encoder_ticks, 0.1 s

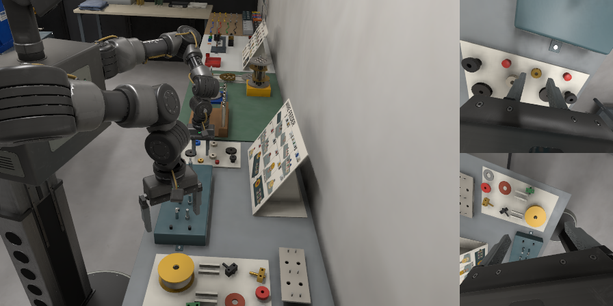R joints 121 22 -118 111 -65 21 -138, 491 -170 1123, 0 0 -100, -71 -71 0, 110. L joints 92 68 -122 122 -64 -15 66, 355 431 908, 0 0 -100, -96 -26 0, 42. Torso joints 825. Camera 752 -735 1705, -19 82 -54, 97 25 4
3426,2295,702,3315,1309,2286,478,110,3097,2822,657,3439,1325,1881,2797,42,825

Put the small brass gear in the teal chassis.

3425,2295,701,3315,1309,2286,477,110,3057,2810,653,3411,1363,1862,2760,42,825
